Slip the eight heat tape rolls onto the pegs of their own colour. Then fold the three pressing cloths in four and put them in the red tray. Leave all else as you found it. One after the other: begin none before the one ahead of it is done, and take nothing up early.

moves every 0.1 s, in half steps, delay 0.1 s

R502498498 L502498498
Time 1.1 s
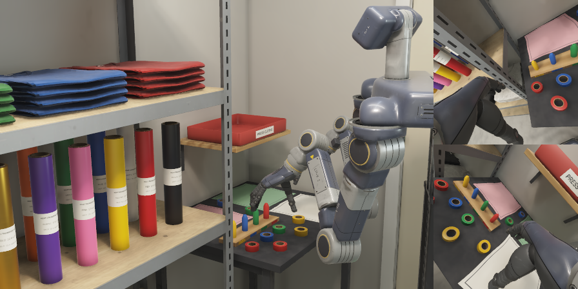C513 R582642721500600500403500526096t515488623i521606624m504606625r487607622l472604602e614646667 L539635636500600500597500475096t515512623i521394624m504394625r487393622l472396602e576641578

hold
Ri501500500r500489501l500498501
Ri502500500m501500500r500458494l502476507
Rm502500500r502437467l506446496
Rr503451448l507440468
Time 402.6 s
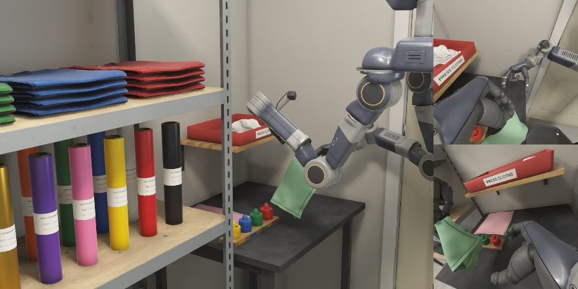C513 R592629732451557434420500560080t515499624i523594626m506594625r490540566l479539560e682619689 L569604705558581491485500401000t518463624i524455624m505456624r490457556l478458551e577610642

hold
hold
hold
hold
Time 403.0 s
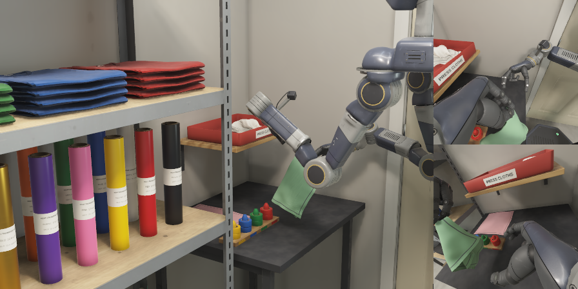C513 R592629732451557434420500560080t515499624i523594626m506594625r490540566l479539560e682619689 L569603705558581491485500401000t518463624i524455624m505456624r490457556l478458551e577610642

hold
hold
hold
hold
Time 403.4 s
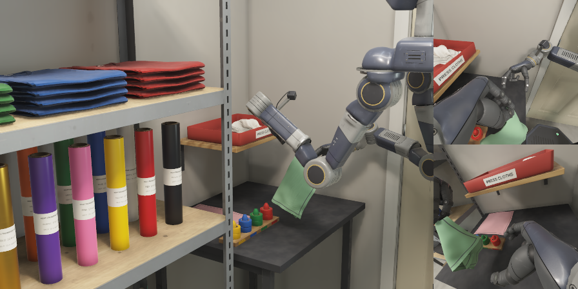C513 R592629732451557434420500560080t515499624i523594626m506594625r490540566l479539560e682619689 L569603705558581491485500401000t518463624i524455624m505456624r490457556l478458551e577610642

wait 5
R502500498t500510500i500492500m500491500 L500496498500496500500
R502504496t500513500i500489500m500488500 L498494498500488500500e497502488
R504508494498500502500t500513500i500489500m500488500 L498492498502482498500e497506478
R505510490t500503500i500499500m500499500 L498490498502478496500e498508474
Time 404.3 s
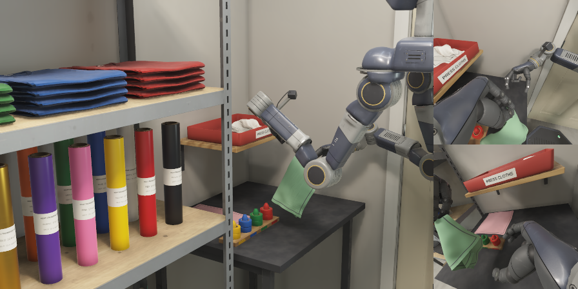C513 R593630731451557434420500560057t515511624i523583626m506583625r490540566l479539560e683619688 L568603705559580496493500400000t518463624i524455624m505456624r490457556l478458551e577611640

R505510490498500502500t501508500i500497500m500497500r500500499l500500499 L496488498502476496500e501508476
R503510490496500502500t501500500i500499500m500499500r500500501l501500500 L496490500502476498500e507508482
R502512492t500506500i500495500m500495500r500500499l500500499 L496490500502476498500
R502512492498500502500t499499500i500497500m500498500r500500501l500500501 L498490498502476496500
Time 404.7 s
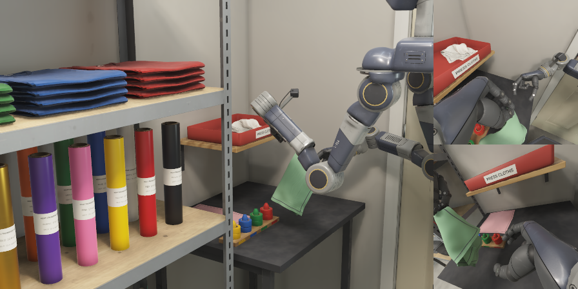C513 R593633730450555433420500560050t516515624i523581626m506580625r490540566l479539559e684619686 L567600706561579508511501401000t518463624i524455624m505456624r490457556l478458551e578612636

R504510492t500505500m500498500r500500499l500501500 L498490496502476496500
R504510492498500502500t500498500m500501500r500500501l500500501 L498488496502476498500
R504512492m500501500 L498488496502476496500
R504514492498500502500m500501500 L498490498502476496500
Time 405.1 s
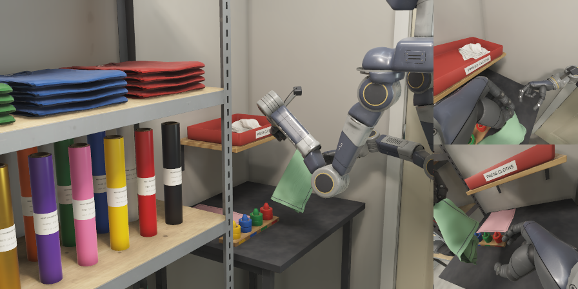C513 R593635728449553432420500560048t515516624i523579626m506580625r490540566l478539560e685618685 L566598706561577520529502404000t518463624i524455624m505456624r490457556l478458551e582615634

R504512492 L498490498502476496500
R504512492498500502500m500499500 L498488498502476498500
R504512492496500502500 L500488498502476498500
R503512490 L498490498502476496500
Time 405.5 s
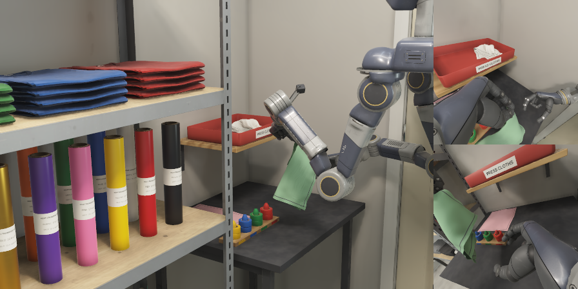C513 R594638726449551431420500560049t515515624i523579626m506579625r490540566l478539560e686618684 L565596706558575532546502411000t518463624i524455624m505456624r490457556l478458551e586616632

R503510490498500500500 L498490498500476496500
R504510492498500502500 L498488500500476498500
R504510492498500502500 L500488500502476498500
R505512492498500502500 L500490500502476496500
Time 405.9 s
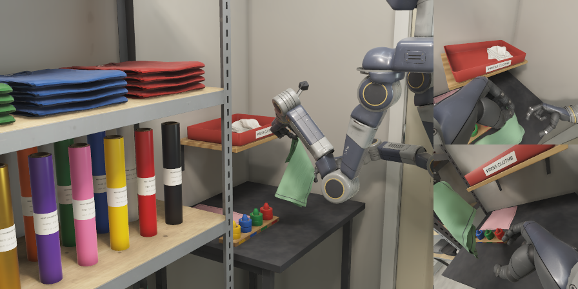C513 R594641725448550430420500560049t515515624i523579626m506579625r490540566l478539560e687617682 L564594707553573543562501421000t518463624i524455624m505456624r490457556l478458551e589618631

R504512492 L500488500502476496500
R502510492498500502500 L500488500502476498500
R502510492 L500490498502478498500
R504508492498500500500 L500492498502480498500
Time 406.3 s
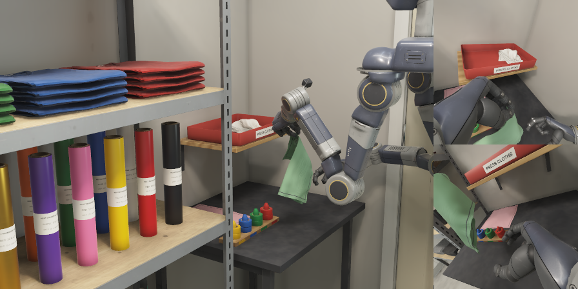C513 R594643723448548430420500560049t515515624i523579626m506579625r490540566l478539560e687617681 L563591707546572553575501434000t518463624i524455624m505456624r490457556l478458551e592618630

R502506494498500500500 L500494498500486498500
R502506496 L500494498500490498500
hold
R502500498
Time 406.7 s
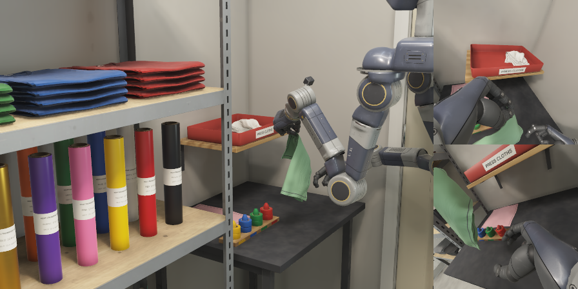C513 R594645722448547429420500560049t515515624i523579626m506579625r490540566l478539560e687616681 L563590707543571557580500440000t518463624i524455624m505456624r490457556l478458551e593619630

hold
hold
hold
hold
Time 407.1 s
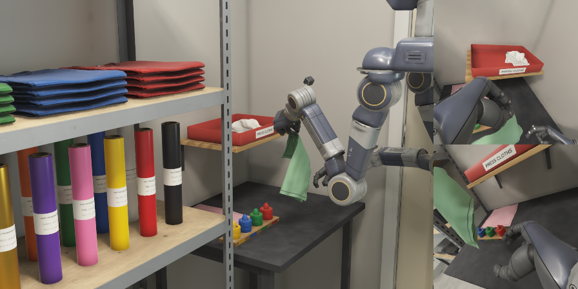C513 R594645722448547429420500560049t515515624i523579626m506579625r490540566l478539560e688616681 L563590707543571556580500440000t518463624i524455624m505456624r490457556l478458551e593619630

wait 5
R496500494496500504500t500501500i500499500
R487502489490500507500t500506500i500497500m500497500r500500499l501500499
R481504483487500509500t500503500i500497500r500500499
R479506479485500511500t500504500
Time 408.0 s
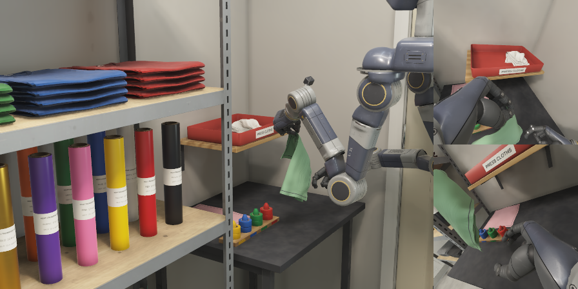C513 R592645720446541426420501560043t515518624i523577626m506577625r490540566l479539559e687617682 L563590707543571556580500440000t518463624i524455624m505456624r490457556l478458551e593619630

R476506475483500513500t501510498i500494499m500495499r500500498l500501498
R476506475483502513500t500502500i500498500m500499500r500500501l499500500
R476506475483500513500t500507499i500495499m500496499r500500499l500500499
R474506476483500513500t499495501i500501500m500501501r500500501l500500501
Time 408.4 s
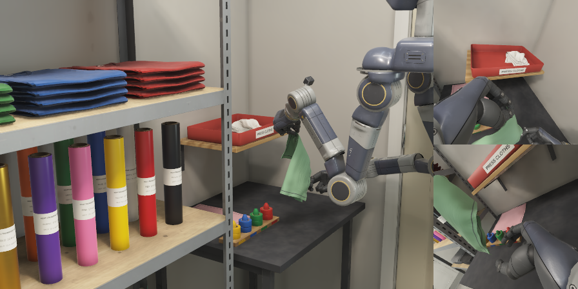C513 R586646715443525422420500559034t516524624i523573625m506574625r490540565l478539559e687617683 L563590707543571556580500440000t518463624i524455624m505456624r490457556l478458551e593619630

R477504477485500511500i500502500
R481504479487500511500
R485504483491502509500
R489502489492502504500
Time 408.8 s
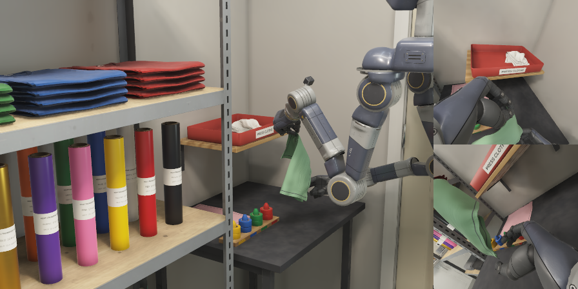C513 R581647711441513420420500560040t515520624i523574625m506575626r490540566l478539559e686618686 L563590707543571556580500440000t518463624i524455624m505456624r490457556l478458551e593619630

R496500494496500502500
hold
hold
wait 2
R494502494
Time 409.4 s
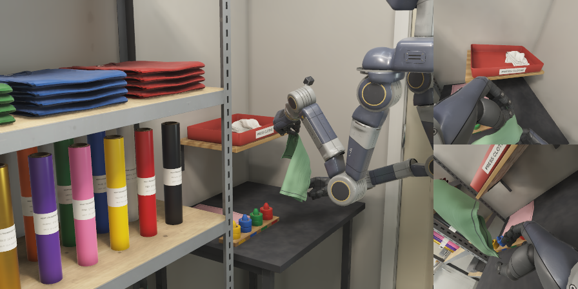C513 R580647710441511420420500560040t515519624i523574625m506575626r490540566l478539559e686618686 L563590707543571556580500440000t518463624i524455624m505456624r490457556l478458551e593619630

R485502491
R475502486
R471502482
R471502478
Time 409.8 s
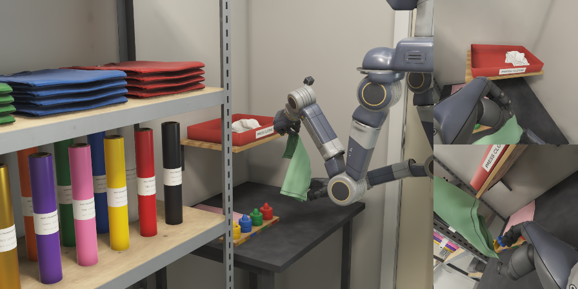C513 R576647708441511420420500560040t515519624i523574625m506575626r490540566l478539559e685619689 L563590707543571556580500440000t518463624i524455624m505456624r490457556l478458551e593619630

R474500476
R480498473
R486498475
R491500479
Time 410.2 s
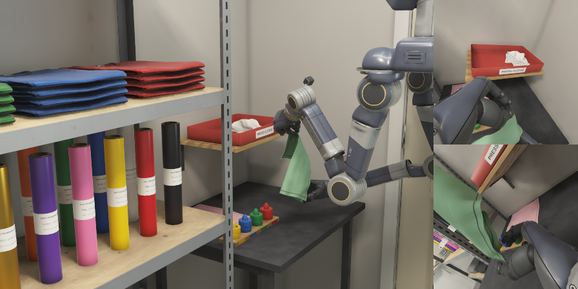C513 R570647703441511420420500560040t515519624i523574625m506575626r490540566l478539559e685619690 L563590707543571556580500440000t518463624i524455624m505456624r490457556l478458551e593619630

R493500484
R496500492
hold
hold
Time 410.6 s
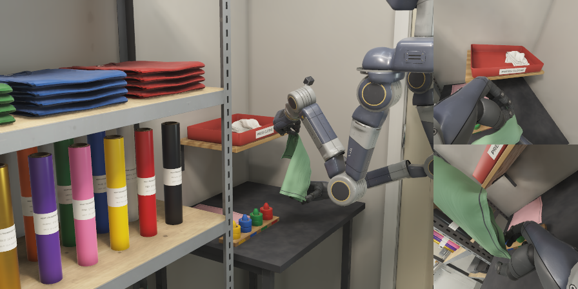C513 R569648700441511420420500560040t515519624i523574625m506575626r490540566l478539559e685619691 L563590707543571556580500440000t518463624i524455624m505456624r490457556l478458551e593619630

hold
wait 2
R502496500
hold
hold
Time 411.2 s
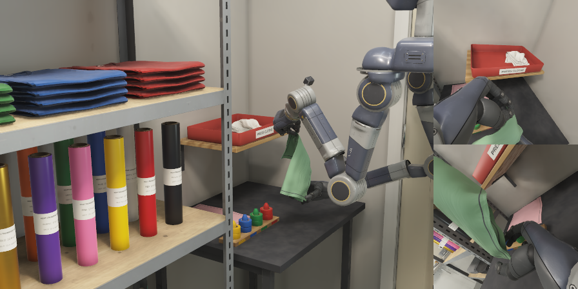C513 R569647700441511420420500560040t515519624i523574625m506575626r490540566l478539559e685619691 L563590707543571556580500440000t518463624i524455624m505456624r490457556l478458551e593619630

hold
Rt500506500i500496500m500494500
hold
R504500498t500505500i500496500m500494500
Rt500505500i500496500m500494500
R502498500t500504500i500496500m500494500
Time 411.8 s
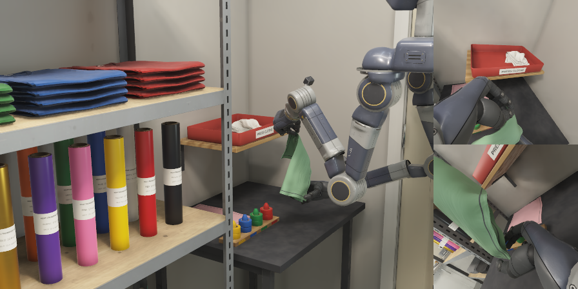C513 R569647700441511420420500560029t515525624i523570625m506568626r490540566l478539559e685619691 L563590707543571556580500440000t518463624i524455624m505456624r490457556l478458551e593619630

Rt500504500i500496500m500494500
Rt500505500i500496500m500494500
Ri500496500m500494500
Rt500505500i500496500m500494499
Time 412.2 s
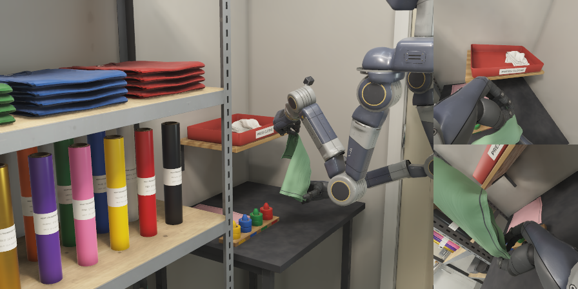C513 R569647700441511420420500560016t515531625i523565625m506560626r490540566l478539559e685619691 L563590707543571556580500440000t518463624i524455624m505456624r490457556l478458551e593619630

Rt500505500i500496500m500494499
Rt500505500i500496500m500495500
Rt500505500i500496500m500495500
Rt500505500i500495500m500495500
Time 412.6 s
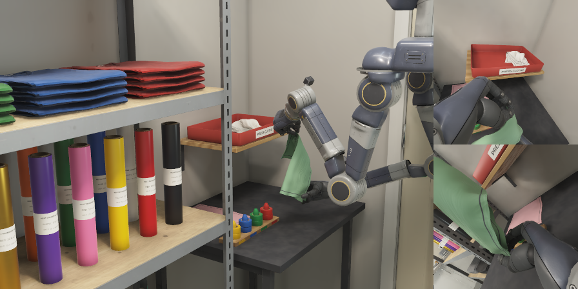C513 R569647700441511420420500560004t515537625i523560625m506553625r490540566l478539559e685619691 L563590707543571556580500440000t518463624i524455624m505456624r490457556l478458551e593619630

R504500498t500505500i500495500m500495500
R504500496t500507499i500495500m500494499
Rt500508499i500494500
R504498496t500505498i500493499m499496498
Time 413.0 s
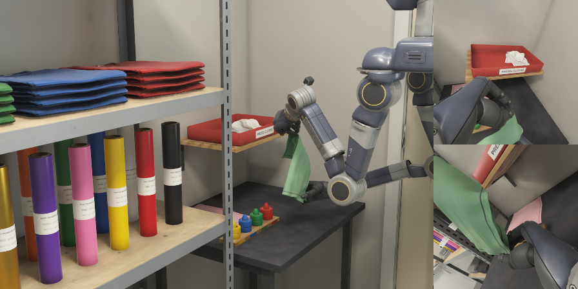C513 R569647700441511420420500560001t515537626i524555626m507551627r490540566l478539559e685619690 L563590707543571556580500440000t518463624i524455624m505456624r490457556l478458551e593619630

Ri500492498
R504498498t500510497i499496498m499494497
R504498498t501520494i497494497m499490495r500500498l500500498
Rt503527490i496491496m499487493r500500497
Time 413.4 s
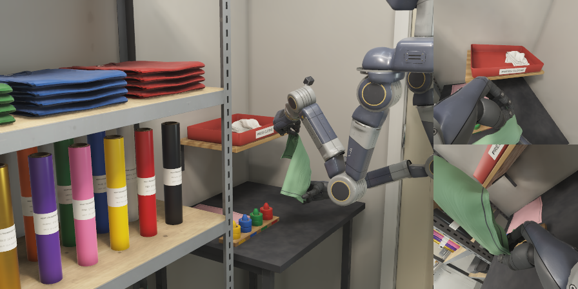C513 R570647700441511420420500560000t515536626i525552626m506551627r490540566l478539559e686619690 L563590707543571556580500440000t518463624i524455624m505456624r490457556l478458551e593619630

R502500498t503529489i497489496m498485492r500500497l501501497
Rr500500497
Rr500500497l501501498
Ri497489495r500500497l500500498
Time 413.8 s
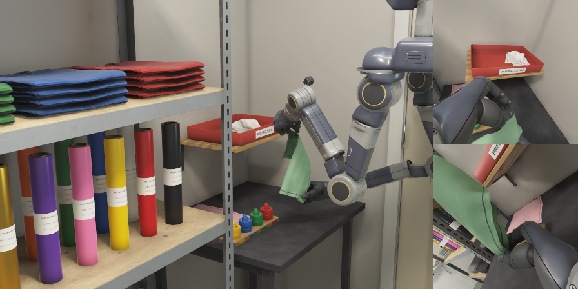C513 R570647699441511420420500560000t516537626i524552626m508551628r490540562l479540556e686619690 L563590707543571556580500440000t518463624i524455624m505456624r490457556l478458551e593619630

R502498500r500500497l500500498
R500494506504496498500l500500498 L504498498
R501488514512494495500r500501498l500501498 L506500496
R499482524519490491500l500501498 L507500492
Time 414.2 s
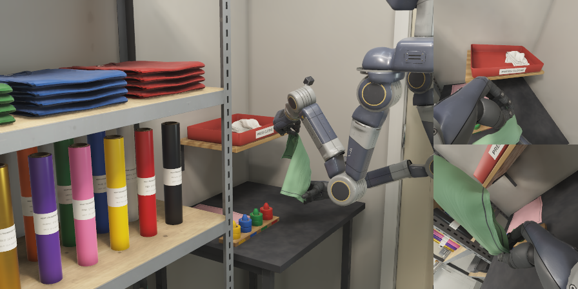C513 R570647700442513419419500558000t516537626i525551625m509551628r490540559l479541553e685619690 L563590707543571556580500440000t518463624i524455624m505456624r490457556l478458551e593619630

R498478530523486487500r500501498 L509500489
R498476532525484486500r499501499l500501499 L511500487
R498478532525486486500r499501499 L511500485
R498478532525486486500r499502499 L509500485
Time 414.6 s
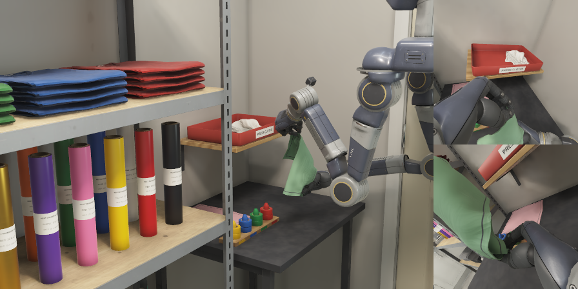C513 R570643707453533418413498550000t516537626i525551625m509551628r490541557l478542551e681621695 L565591705543571556580500440000t518463624i524455624m505456624r490457556l478458551e595619628

R498476530525484486500 L509500487
R498474530525484488500 L509502489
R500474530525484488500 L509504489
R500474526525482490500 L509504489
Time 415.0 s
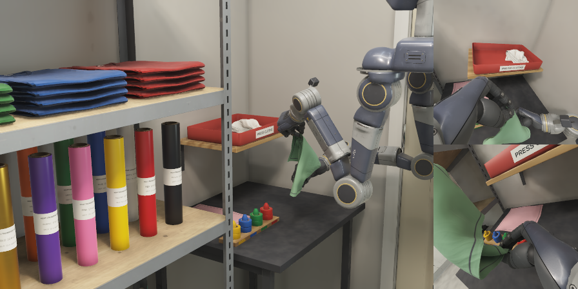C513 R570639714466552422408499539000t516537626i525551625m509551628r490543556l478542551e675621703 L566591702543571556580500440000t518463624i524455624m505456624r490457556l478458551e597620627

R497476522526480494500 L509504489
R495476518524478499500 L509504489
R495476516524478501500 L509506489
R495476516524478501500 L509508489
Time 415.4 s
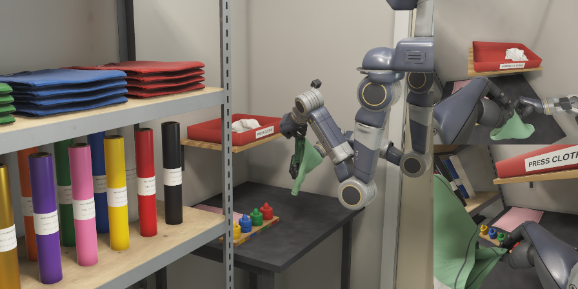C513 R569634719479567429403497525000t516537626i525551625m509551628r490543556l478542551e669621712 L568592700543571556580500440000t518463624i524455624m505456624r490457556l478458551e600621625

R495476514524478501500 L507508490
R493478514524476501500 L507508492
R493478516522476501500 L507508492
R495478516522478501500 L509508491
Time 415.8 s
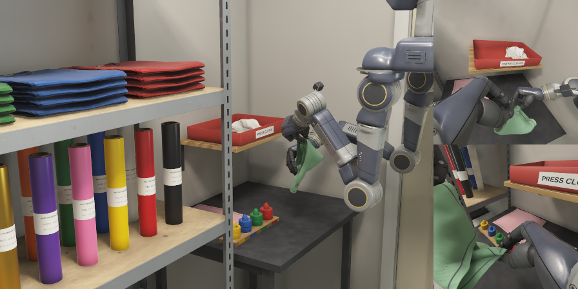C513 R568630723491579439400494507000t516537626i525551625m509551628r490543556l478542551e662619721 L569594698543571556580500440000t518463624i524455624m505456624r490457556l478458551e604621623

R495478514524478501500 L510508493
R495478514524478499500 L510508493
R495478512524478499500 L510510493
R495476512524478501500 L508510494
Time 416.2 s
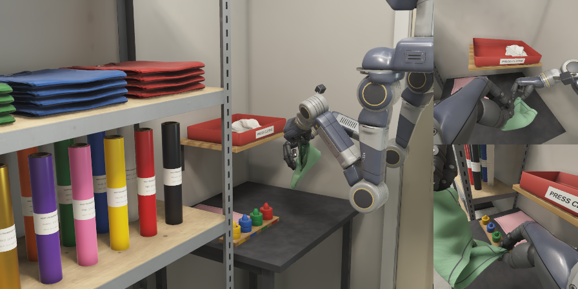C513 R567626728500589454401495489000t516537626i525551625m509551628r490543556l478542551e655615729 L571596697543571556580500440000t518463624i524455624m505456624r490457556l478458551e608621620

R497474512524478501500 L508512494
R497474512524478501500e478476535 L506512496
R497476510524480503500 L506512498
R496476508522482507500 L506512498
